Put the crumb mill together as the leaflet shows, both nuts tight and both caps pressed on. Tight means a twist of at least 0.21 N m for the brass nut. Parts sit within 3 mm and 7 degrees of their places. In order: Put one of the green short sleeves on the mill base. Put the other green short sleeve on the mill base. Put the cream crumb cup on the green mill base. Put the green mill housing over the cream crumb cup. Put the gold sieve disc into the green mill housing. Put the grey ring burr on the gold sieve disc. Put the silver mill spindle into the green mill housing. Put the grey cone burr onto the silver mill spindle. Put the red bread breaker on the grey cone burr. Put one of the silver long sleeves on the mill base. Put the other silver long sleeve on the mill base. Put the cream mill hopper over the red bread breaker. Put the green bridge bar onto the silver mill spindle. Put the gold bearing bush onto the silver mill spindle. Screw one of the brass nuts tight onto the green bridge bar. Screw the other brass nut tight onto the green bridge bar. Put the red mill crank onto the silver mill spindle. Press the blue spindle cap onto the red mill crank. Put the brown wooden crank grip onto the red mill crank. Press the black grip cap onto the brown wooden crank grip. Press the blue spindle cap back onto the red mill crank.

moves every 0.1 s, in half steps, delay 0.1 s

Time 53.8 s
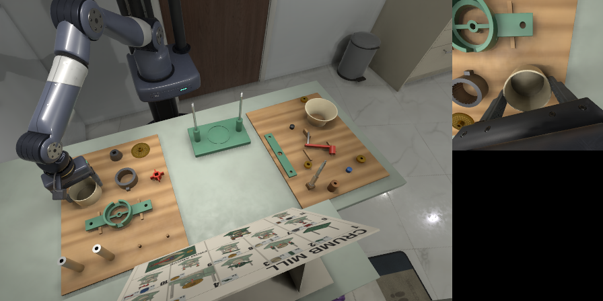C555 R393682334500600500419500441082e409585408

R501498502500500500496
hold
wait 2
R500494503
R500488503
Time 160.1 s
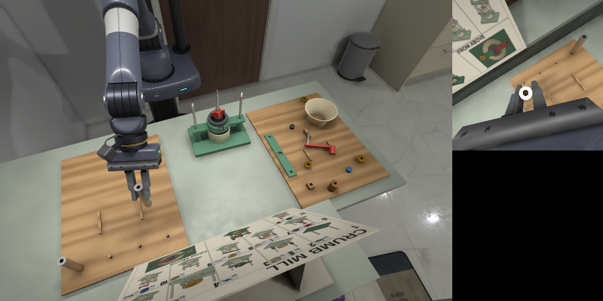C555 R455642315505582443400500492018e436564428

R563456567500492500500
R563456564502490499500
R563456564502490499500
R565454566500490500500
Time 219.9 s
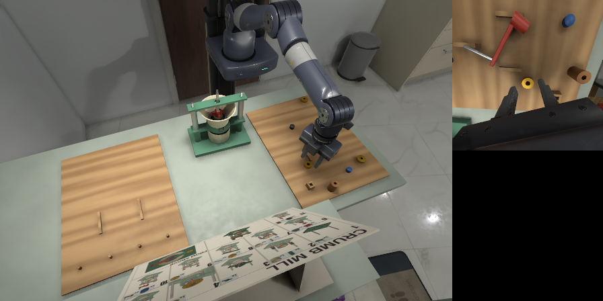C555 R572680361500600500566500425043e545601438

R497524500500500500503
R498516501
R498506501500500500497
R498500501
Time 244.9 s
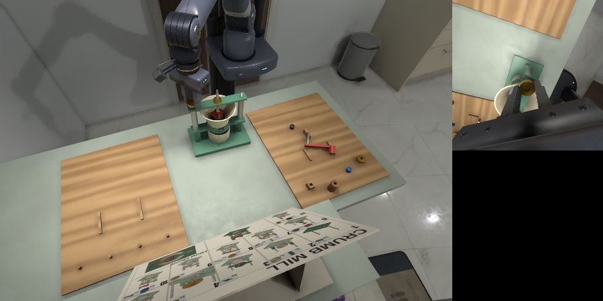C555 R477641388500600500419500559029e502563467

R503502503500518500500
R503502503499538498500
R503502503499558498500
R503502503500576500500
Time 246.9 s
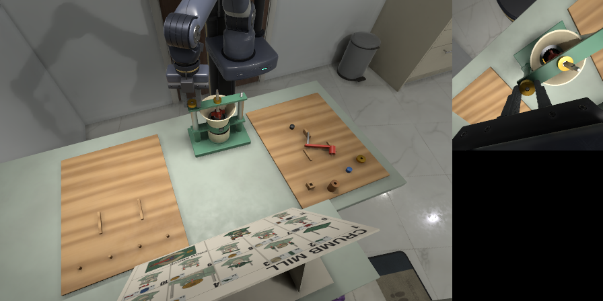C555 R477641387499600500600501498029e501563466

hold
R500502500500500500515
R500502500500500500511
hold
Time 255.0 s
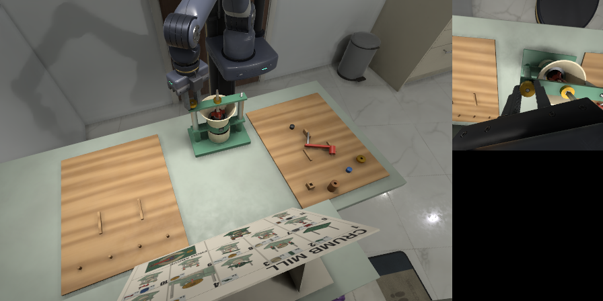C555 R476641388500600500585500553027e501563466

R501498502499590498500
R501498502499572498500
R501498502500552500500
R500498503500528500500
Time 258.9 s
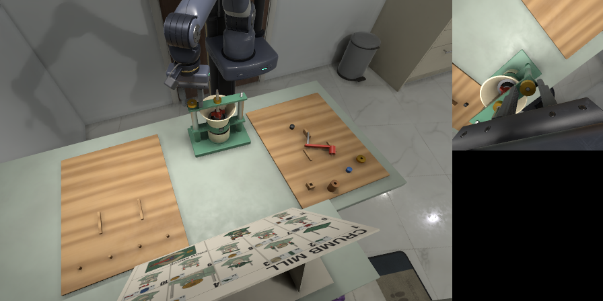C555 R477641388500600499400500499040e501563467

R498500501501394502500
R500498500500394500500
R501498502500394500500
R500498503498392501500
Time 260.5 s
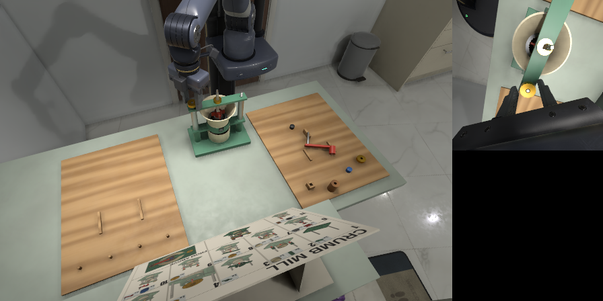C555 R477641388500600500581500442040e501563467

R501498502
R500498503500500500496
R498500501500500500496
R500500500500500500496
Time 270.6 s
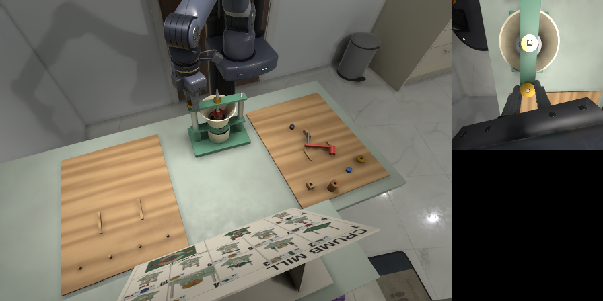C555 R477641388500600500551500414027e501563466

R500498503500598500500
R500498503500598500500
R498498504499598498500
R498498504499598498500
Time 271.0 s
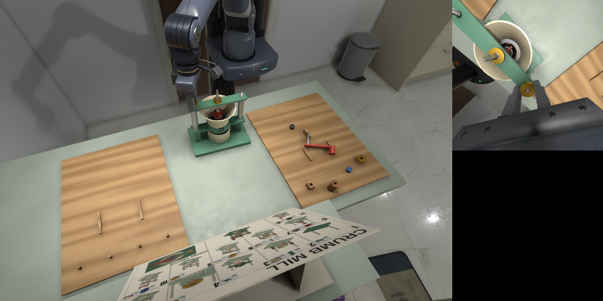C555 R477641387500600500471500404027e501563467

R498498504500596500500
R498498504500598500500
R500498506500598500500
R500498506500598500500
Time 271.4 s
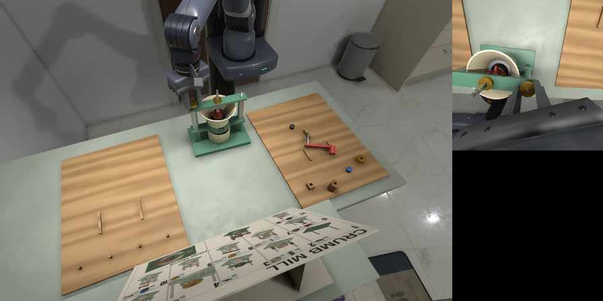C555 R477641387500600499419499442027e501563467

R500498506502586499500
R500498506502568499500
R501498507500544500500
hold
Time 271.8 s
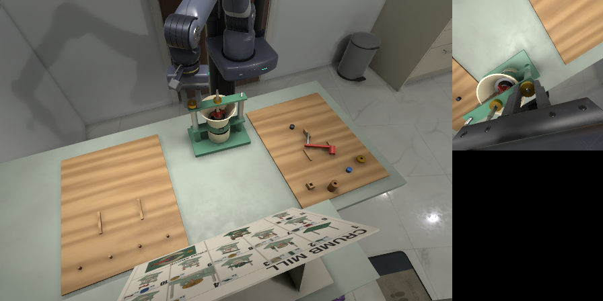C555 R476641387499600500400499506027e501563467

hold
R501498507502500499500
hold
hold
R502498506502538499500
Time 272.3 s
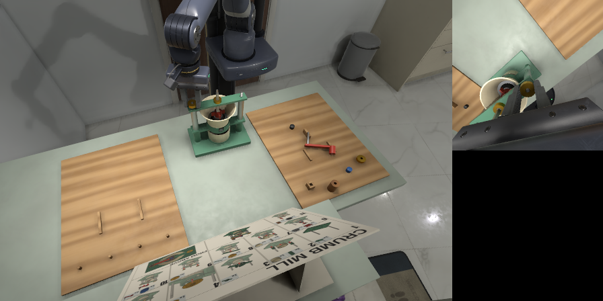C555 R476641387499600499401499511027e501563467

R502498506500576497500
R502498506500590497500
R502498506502584499500
R502498506502552499500
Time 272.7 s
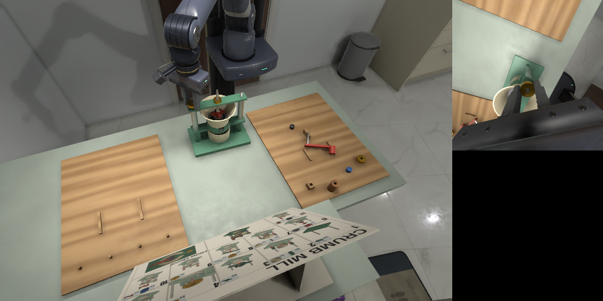C555 R476641387499600499420500561027e501563467

hold
hold
hold
R502498506499538498500
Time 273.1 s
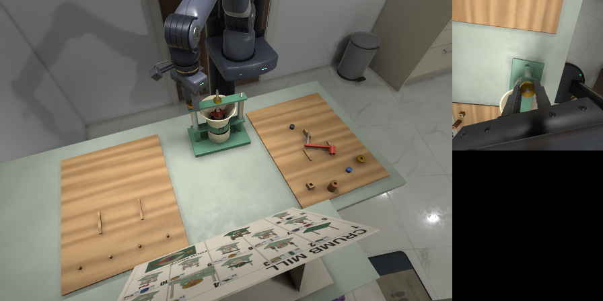C555 R476641387499600499430500572027e501563466

R502498506499578498500
R502498506500590497500
R502498506500584497500
R504498505502552499500
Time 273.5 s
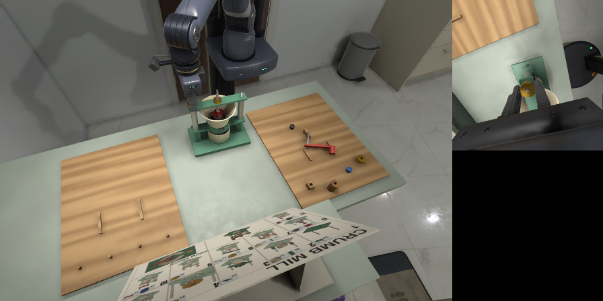C555 R476641388500600499478501597027e501563467

R504498505502518499500
hold
hold
R502498506500538500500
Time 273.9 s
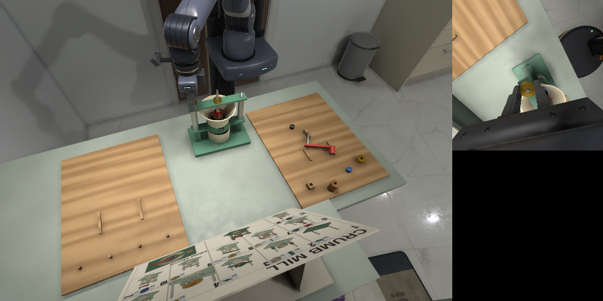C555 R476642388499600499493501600027e501563467

R502498506500576500500
R502498506500588497500
R501496504500584497500
R503496503500552500500
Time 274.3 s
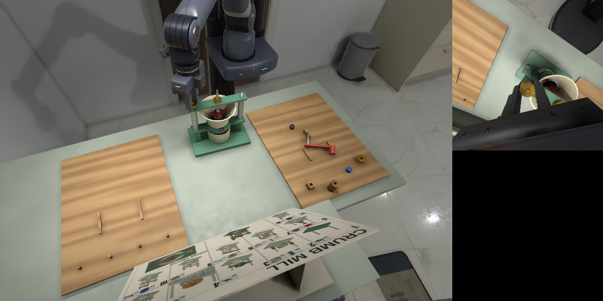C555 R476642388500600499552501586027e501563467

R503496503500518500500
hold
hold
R503496503500538500500
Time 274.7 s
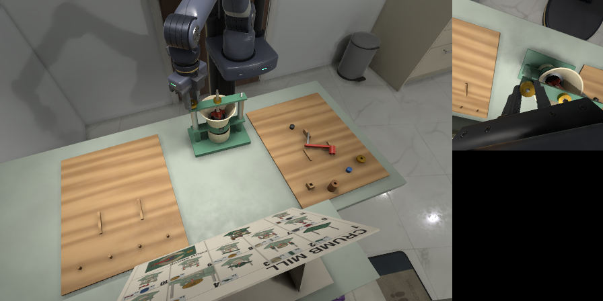C555 R476642388500600500559501581027e501563467

R503496503500576500500
R503496503499588498500
R503496503499584498500
R503496503500554500500
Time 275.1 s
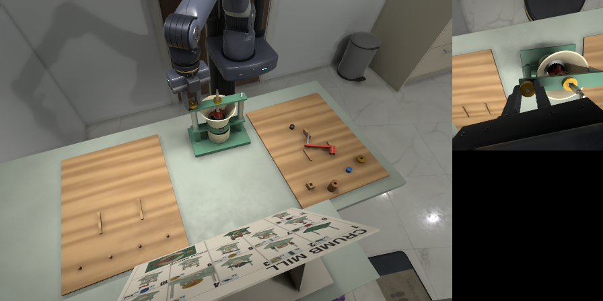C555 R476642388500600499592501539027e501563467

hold
R503496503500502500500
hold
R503496503500500500515
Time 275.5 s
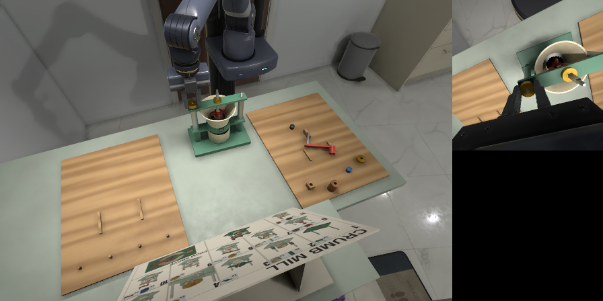C555 R476642388500600499597501524027e501563467

R503496503500500500513
hold
hold
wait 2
R498500501500496500500
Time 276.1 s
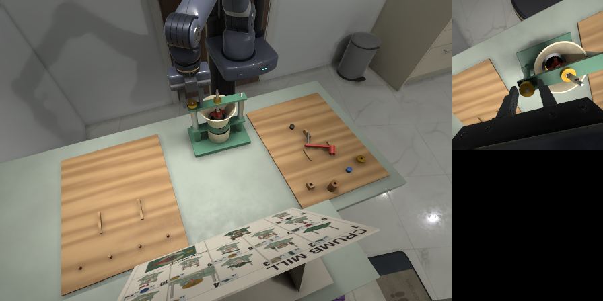C555 R477641388500600500597501524040e502563467

R500500500500478500500
R500500500500456500500
R500498500500428500500
R498498501500408500500
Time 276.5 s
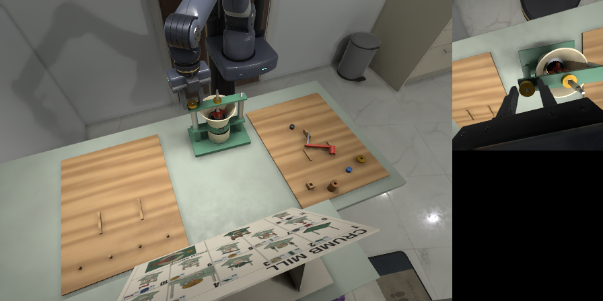C555 R477641388500600500588501547040e502563467

R500498503500402500500
R500500503500400500500
R501500502500398500500
R501498502500398500500
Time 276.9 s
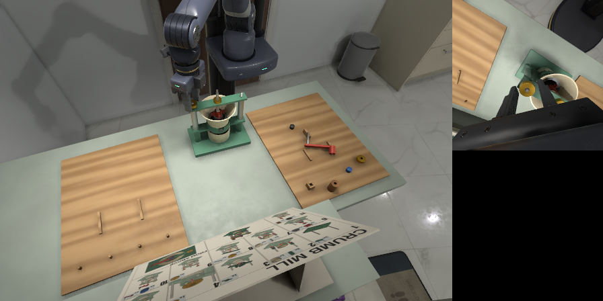C555 R477641388500600499523501597040e501563467

R501498502500398500500
R498498501500400500500
R498500501500398500500
R500500503500396500500
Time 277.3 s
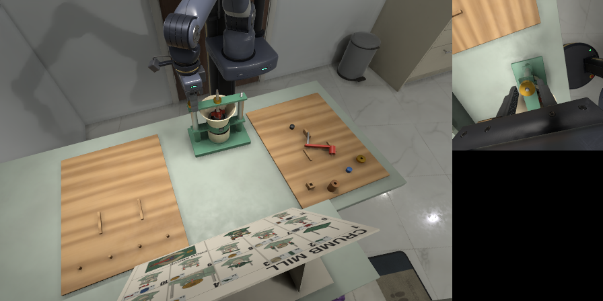C555 R477641388500600500456500590040e501563466

R501498502500398503500
R501498502498400501500
R500498503500400500500
R498498501501400502500
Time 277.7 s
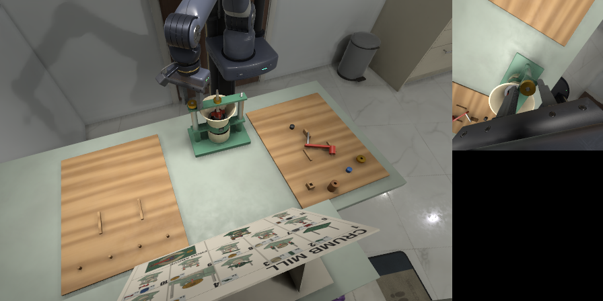C555 R477641388500600499403500523040e501563467

R500500500501398502500
R501500502500398500500
R500498500500398500500
R498498501500398500500
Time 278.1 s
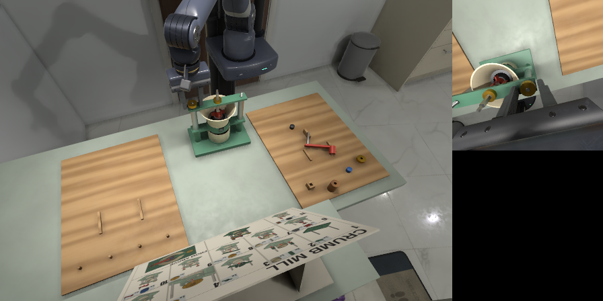C555 R477641388500600500410500457040e501563466

R501500502500398500500
R501498502500400500500
R501498502498398501500
R498498501498396501500
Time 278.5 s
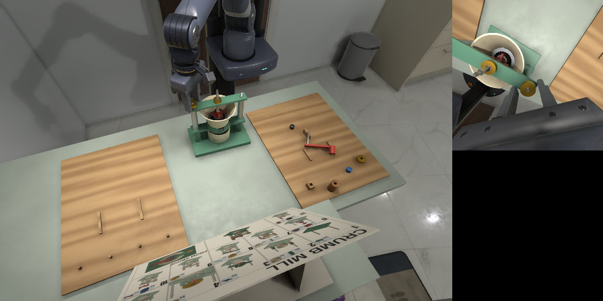C555 R477641388500600500466500406040e501563466

R498498501501398502500
R500500503501402502500
R501500502500420500500
R501498502500442500500
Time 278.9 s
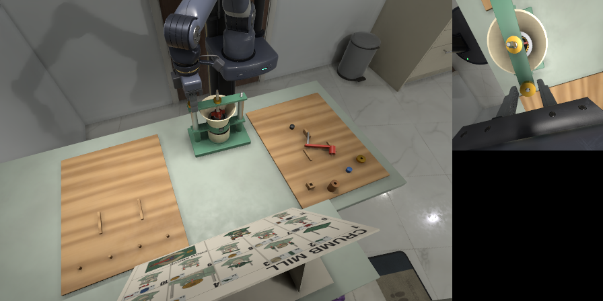C555 R477641388500600500539500408040e501563466

R498498501500470500500
hold
hold
R501500502500500500493
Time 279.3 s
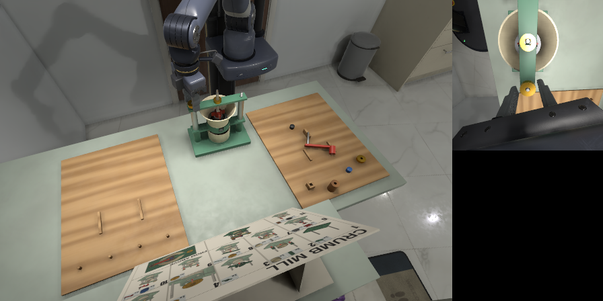C555 R476641388500600500556500417040e501563466

hold
R501498502500500500493
R500498503500502500493
R500498503498502501493
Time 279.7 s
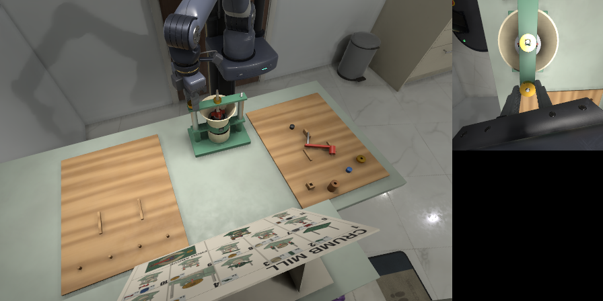C555 R477641388500600500556500417030e501563466

hold
R501498502499506498500
R500498503499538498500
R500498503500572500500
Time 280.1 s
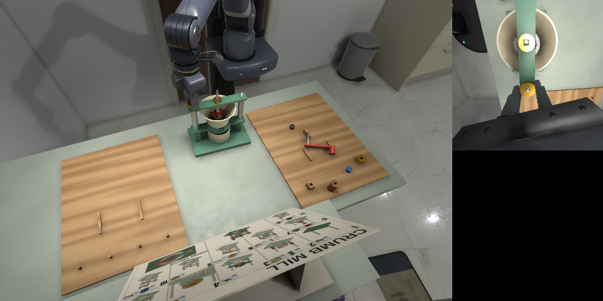C555 R477641388500600499545500411029e501563467

R500498503500588500500
R500498503499584498500
R500498503499552498500
R500498503500518500500
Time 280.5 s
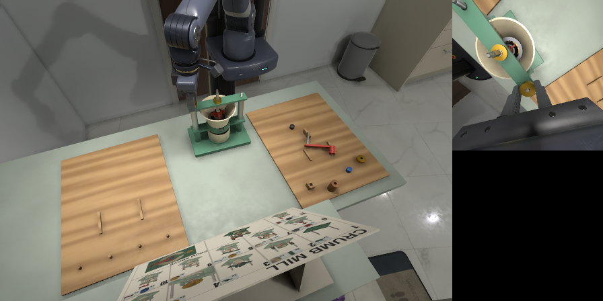C555 R477641388500600499491499400029e501563467

hold
hold
R500498503500528500500
R500498503500558500500
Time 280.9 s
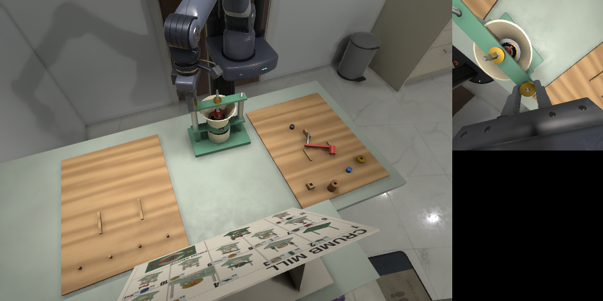C555 R477641388500600499487499401029e501563467

R500498503500568500500
R500498503500564500500
R500498503500538500500
R500498503500512500500
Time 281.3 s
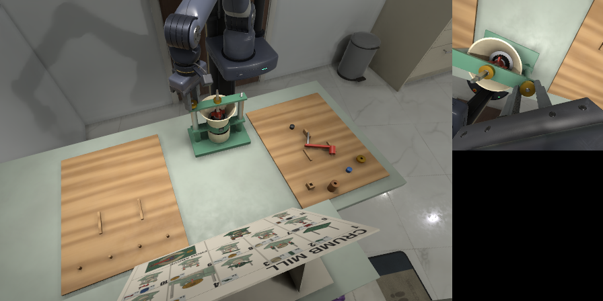C555 R477641387499600500443499418029e501563466

hold
hold
R500498503499530498500
R500498503499558498500
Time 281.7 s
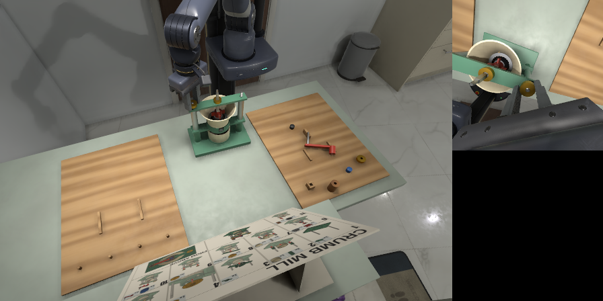C555 R477641387500600499434499425029e501563467

R500498503500568500500
R501498504500562500500
R501498504500538500500
hold
